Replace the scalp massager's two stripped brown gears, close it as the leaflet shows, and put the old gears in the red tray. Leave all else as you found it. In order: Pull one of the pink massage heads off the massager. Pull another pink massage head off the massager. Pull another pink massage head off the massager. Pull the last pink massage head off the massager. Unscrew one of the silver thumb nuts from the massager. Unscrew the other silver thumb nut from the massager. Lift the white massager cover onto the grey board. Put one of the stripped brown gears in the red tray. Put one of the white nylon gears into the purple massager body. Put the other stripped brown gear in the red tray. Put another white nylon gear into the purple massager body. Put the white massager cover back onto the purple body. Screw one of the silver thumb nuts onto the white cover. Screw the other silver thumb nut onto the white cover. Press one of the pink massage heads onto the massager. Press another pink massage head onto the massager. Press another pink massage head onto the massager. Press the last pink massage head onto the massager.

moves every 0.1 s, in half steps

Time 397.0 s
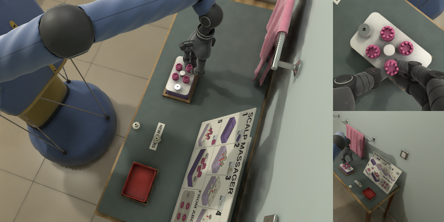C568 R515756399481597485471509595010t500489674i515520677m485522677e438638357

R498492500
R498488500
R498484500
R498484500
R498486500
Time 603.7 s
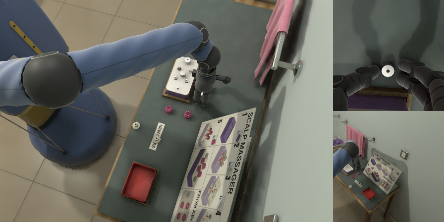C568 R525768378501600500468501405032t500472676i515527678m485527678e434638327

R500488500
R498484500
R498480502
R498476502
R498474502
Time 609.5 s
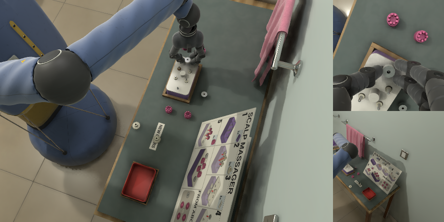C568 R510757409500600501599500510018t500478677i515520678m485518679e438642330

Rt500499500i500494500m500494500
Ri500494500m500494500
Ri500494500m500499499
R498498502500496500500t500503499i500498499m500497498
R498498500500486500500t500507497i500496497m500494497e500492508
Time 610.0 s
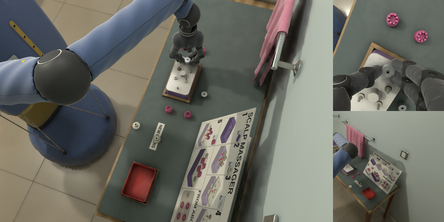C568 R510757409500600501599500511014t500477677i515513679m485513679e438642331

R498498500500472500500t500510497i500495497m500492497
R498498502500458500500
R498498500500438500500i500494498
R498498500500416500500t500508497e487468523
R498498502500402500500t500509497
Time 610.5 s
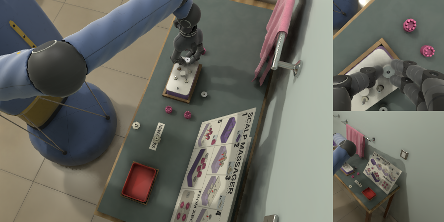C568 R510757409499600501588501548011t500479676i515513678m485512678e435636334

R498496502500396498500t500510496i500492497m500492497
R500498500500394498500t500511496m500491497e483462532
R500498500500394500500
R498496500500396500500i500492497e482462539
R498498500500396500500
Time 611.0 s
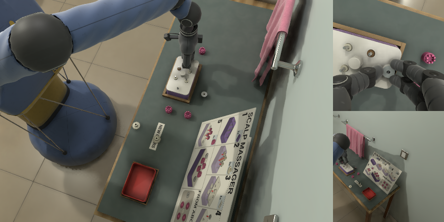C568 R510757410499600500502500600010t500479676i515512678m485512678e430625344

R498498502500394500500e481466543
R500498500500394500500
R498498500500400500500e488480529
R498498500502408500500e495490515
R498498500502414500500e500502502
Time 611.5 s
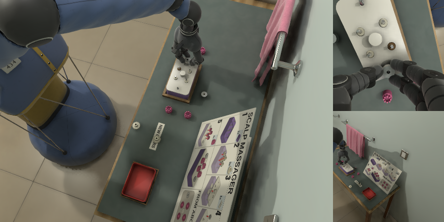C568 R510757410500600499426500567010t500479676i515512678m485512678e426618353

R498498500500416500500e502504502
R498498500500416498500e502504502
R498498502500416498500e504504499
R498498500500416500500e502504502
R498498500500416500500e504506499
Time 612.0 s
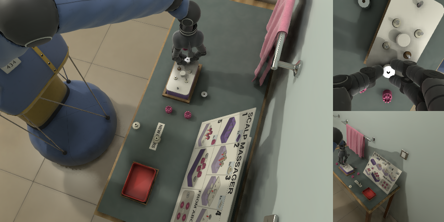C568 R510757410500600500400500496010t500480676i515512678m485512678e426618353

R498498500500418500500e504504499
R498498500500416500500e504504499
R500498502500416500500e503504497
R498498502500416498500e502504500
R498498500500416498500e503504495
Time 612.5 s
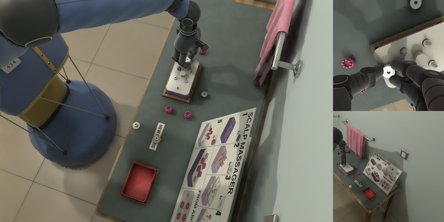C568 R510757410500600500437500423010t500480676i515512678m485512678e426618353

R498498500500416500500e503504497
R500498500500416500500e503504497
R498498500500416500500e500500502
R498498500500416500500e500502500
R500498500500416500500e503506497
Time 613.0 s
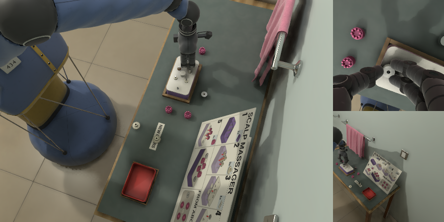C568 R510757410500600500509500400010t500480676i515512678m485512678e425617353

R500498500500416500500e503504497
R498498500500416500500e505506493
R498498502500424500500e506510489
R498498500502436500500e508512488
R498498500500456500500
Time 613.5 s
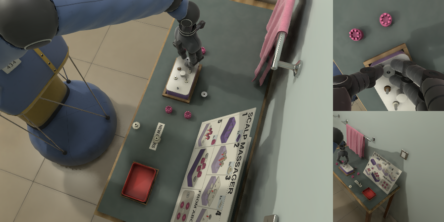C568 R510757410500600501571500430010t500480676i515512678m485512678e426618351

R498498500500480500500
Rt500509496i500493497m500493497
Rt500507497i500495498m500494498
R498498502500500500500
Rt500504499i500497499m500497499
Rt500501500i500499500m500499500
Rt500499500i500501500m500501500
Rt500497500i500503500m500503500
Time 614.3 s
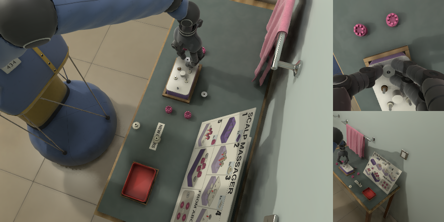C568 R510757410500600500577500437013t500478676i515513678m485513679e425617352

Rt500496500i500504500m500504500
Rt500493500i500511500m500511500
R500498500t500496500m500513499
Rt500501500m500510499
Rt500502500i500502500m500503500
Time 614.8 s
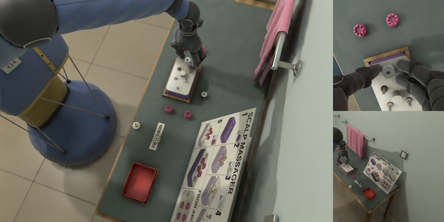C568 R510757410500600501578500437030t500473676i515524678m485526678e425617352

hold
R498498500500512500500m500498500
R498498500500532500500
R498498500500558500500m500499500
R498498500500586500500
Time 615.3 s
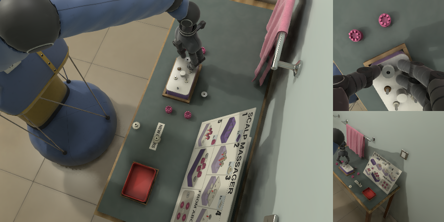C568 R510757410500600501567500425028t500474676i515525678m485525678e427620349

R498498502500602500500
R498498500500606500500
R498498500498606500500
R498498500498606500500
R498498502498606500500
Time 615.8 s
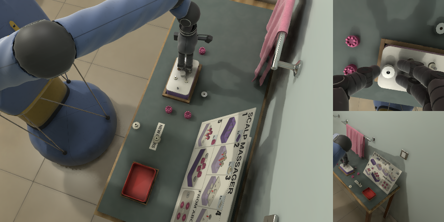C568 R510757410500600500470501404028t500474676i515524678m485525678e433630339

R498498500500606500500
R498500500500608500500
R498500500498608500500
R498498502498606500500
R498498502498606500500
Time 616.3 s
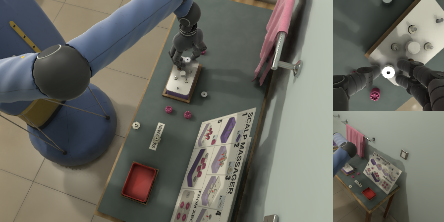C568 R510757410500600500404500472028t500474676i515524678m485525678e438642332

R498498502500606500500e516540488
R498498502500604500500
R498498500500602500500
R498498500498600500500
R498500502498600500500
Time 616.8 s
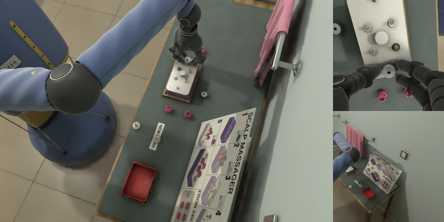C568 R510757410500600500422500562028t500474676i515524678m485525678e441652328

R498498502500600500500e511532494
R498498500500600500500
R498498500500596500500e503512497
R498500502500592500500e500500502
R498498500500590500500
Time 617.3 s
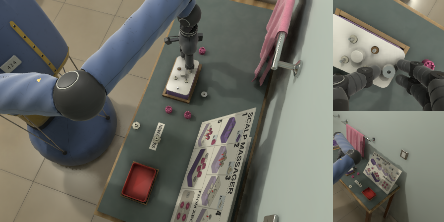C568 R511757410500600500499500600028t500474676i515524678m485524678e442657326

R498498500500588500500e507520494
R498500500500588500500e500498500
R498496502500588500500e498494500
R496496501500588500500
R498498500500590500500e502504498
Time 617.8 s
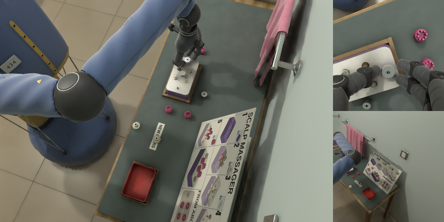C568 R510757410500600500572500569028t500474676i515524678m485524678e443658325

R500498500500590500500e498492500
R498496502500580500500e497486503
R498500500500564500500e493478506
R498498500500542500500e491474506
hold
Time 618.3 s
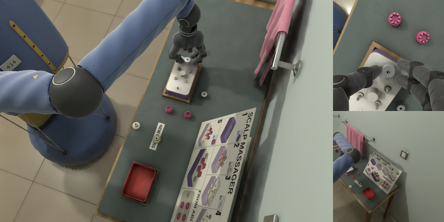C568 R510757409499600500599501512028t500474676i515524678m485524678e441653327

R498498502500504500500
hold
Ri500499500m500499500
Rt500505500i500495500m500495500
hold
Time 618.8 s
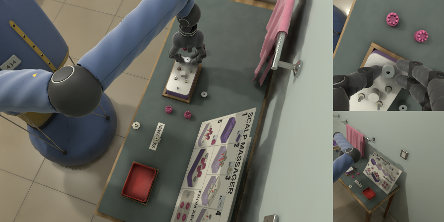C568 R510757409499600500599501510023t500477676i515522678m485522678e441653327

Rt500505500i500495500m500495500
Rt500499500i500495500m500495500
Rt500499500i500495500m500495500
Ri500495500m500495500
R498498500i500495500m500495500
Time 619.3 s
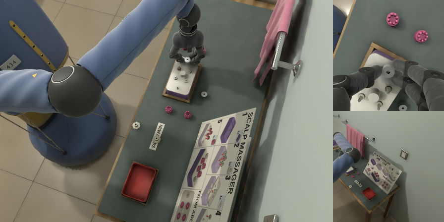C568 R510757409499600500599501510016t500477677i515515678m485515678e441653327

Ri500495500m500495500
Ri500499500m500495500
Rt500503499i500498499m500498499
Rt500507498i500495498m500496498
Rt500510497i500493497m500494497
R498498500500486500500t500505498i500495498m500496498e495486503
R498498500500464500500e492474508
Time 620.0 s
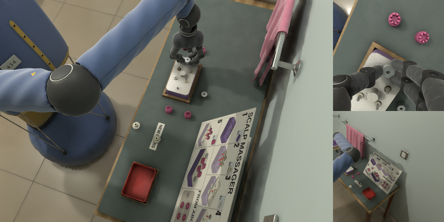C568 R510757409499600500598501517012t500479676i515513678m485512678e441651327

R498496502500440500500t500505498i500495498m500496498
R498496502500416500500t500506498m500495498e488470513
R498498500500402500500t500507498i500494498m500494498
R498496500500398500500e486464519
R500496500502398500500t500508498i500493498
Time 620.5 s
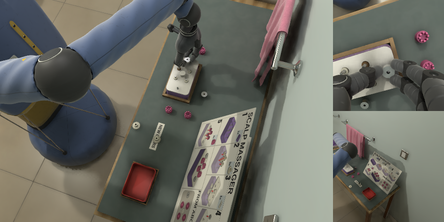C568 R510757410499600500563501578011t500479676i515513678m485512678e438642332

R500498500502396500500i500493497e485462524
R500496500500394500500
R498496502500392500500
R498498502500392500500e485460532
R498496500500394498500
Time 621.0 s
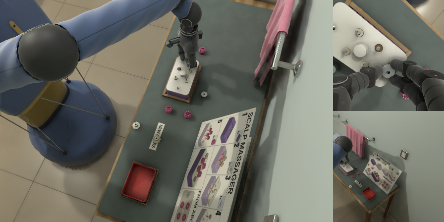C568 R510757410499600499462500592011t500479677i515513678m485512678e433631339

R498496500500394498500e481460537
R498498500500394500500
R498498500500394500500e480464541
R500498500502394500500
R498498500502396500500
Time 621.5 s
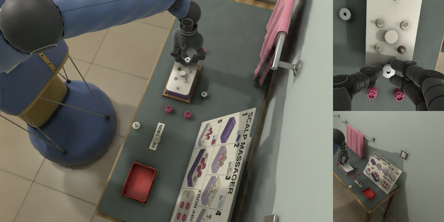C568 R510757410500600500402500520011t500479677i515513678m485512678e428620350

R500498500500406500500e491486523
R500498500500412500500e498498509
R498498500500414500500e503506495
R498498500500414500500e502502498
R498498500500414500500e503504497
